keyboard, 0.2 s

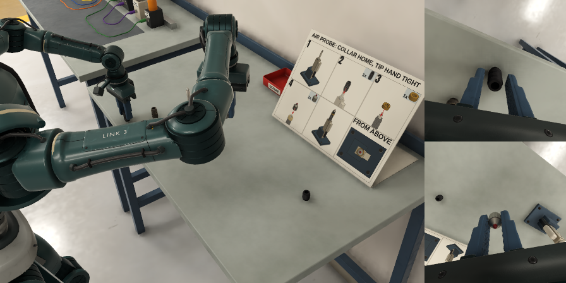R -10 592 853, 0 100 0, -97 0 24, 18. L -351 820 1206, 0 100 0, -66 0 75, 32. Base. Camera 850, -4 62 78, 100 7 0

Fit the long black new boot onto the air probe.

R> x18 L> x1
